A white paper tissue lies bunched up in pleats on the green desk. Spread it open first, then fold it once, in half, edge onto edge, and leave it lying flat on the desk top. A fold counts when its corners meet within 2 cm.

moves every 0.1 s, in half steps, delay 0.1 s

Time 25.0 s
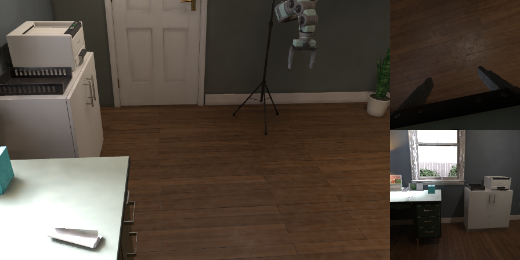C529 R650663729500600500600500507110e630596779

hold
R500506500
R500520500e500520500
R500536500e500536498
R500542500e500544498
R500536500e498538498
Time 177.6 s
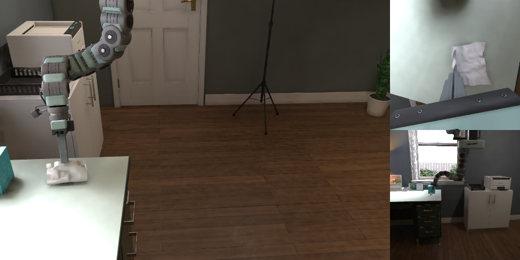C529 R388682516509593464475537589001e370624595

hold
hold
hold
hold
hold
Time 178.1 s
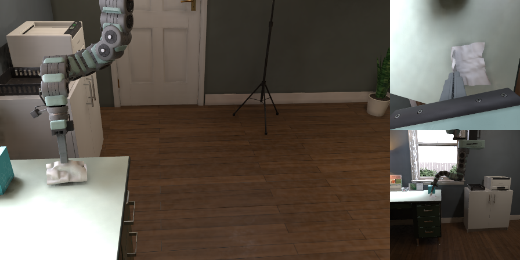C529 R388682516510593464475537589001e369624595

R496508516498500500500
R492516530496498500500
R491526540496498500500
R491526536494498498500
R492522530
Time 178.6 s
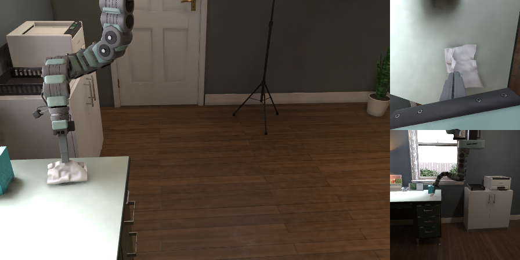C529 R387686522510592462474539588001e369626602

R494516522e504516530
R498508508e506514514
hold
hold
hold
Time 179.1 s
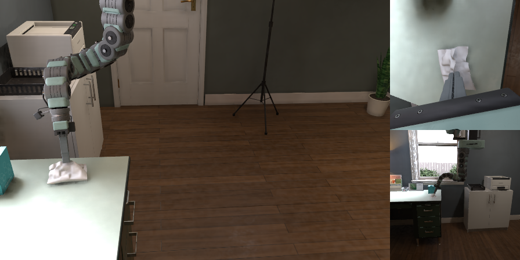C529 R385689526511591461474540588001e369629609

hold
R498504508496498500500
R496510518494498500500
R494516526492498498500
R492516524492498498500e509520548
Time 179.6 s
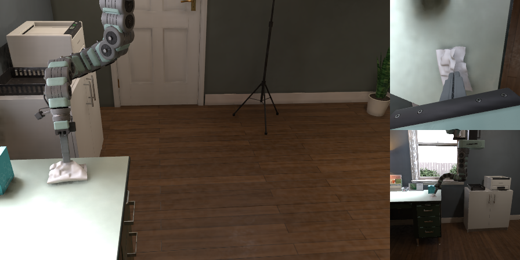C529 R385690528511591459474542587001e369629612

R492516520494500500500e515526538
R498512512494500500500e514522526
R500506504e508512514
hold
hold
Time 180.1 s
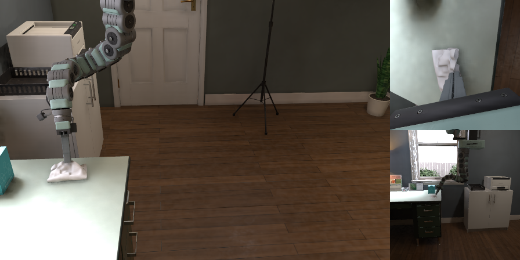C529 R384694532512588455473547584001e372634621

hold
hold
hold
hold
hold
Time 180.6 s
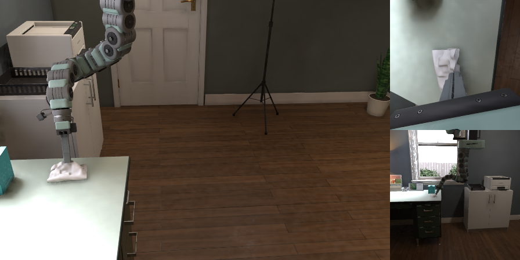C529 R384693532512588454473547584001e372634621

hold
R498500502498492502500
R496504506498486506500
R494508508496486508500
R496510508496488506500
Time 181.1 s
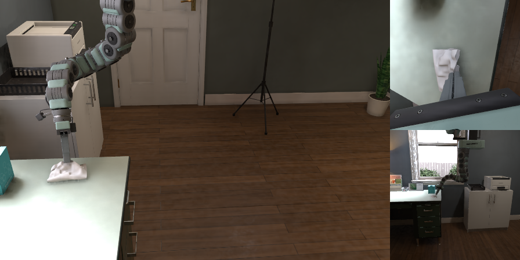C529 R384694533512588454466547582001e371633621

R498510506
R498508502498496502500
hold
hold
hold
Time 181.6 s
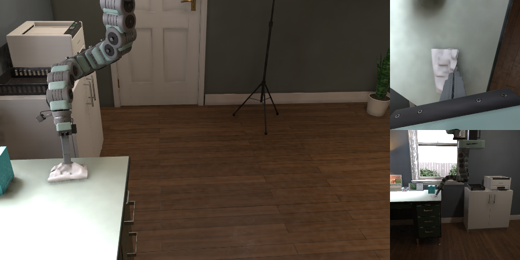C529 R383696534512588453461548579001e371633623

hold
hold
R500502500500500500515
R500502502500500500512
R496498510
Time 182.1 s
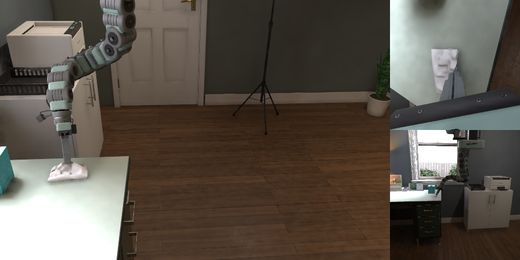C529 R383696534512588453461548579001e371633623

R494494520500500498519
R492484524e504502524
R494472522500502500527e506498522
R498460510502510498500
R500458500506520492532
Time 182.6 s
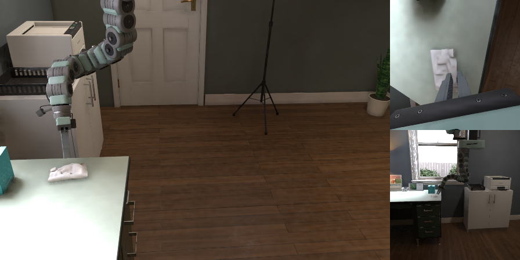C529 R382691539512587453463548580018e372633628

R500470486510538486500
R504486478514554484523
R510496474516562480500e513510440
R510500474518564480514e495488438
R506500476518566480500e483470436
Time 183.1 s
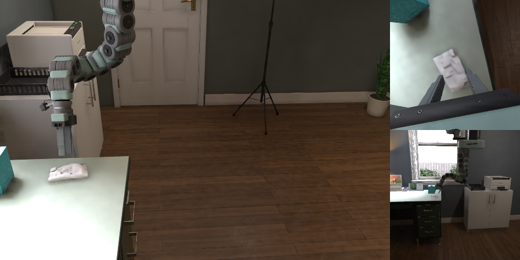C529 R383686534506591458507541591058e374634620

R506498474518566482509e481462436
R508498474518566482500e485462434
R510498474516566480509e493472434
R508498476516566480500e495474438
R510498476516564480509e501482436
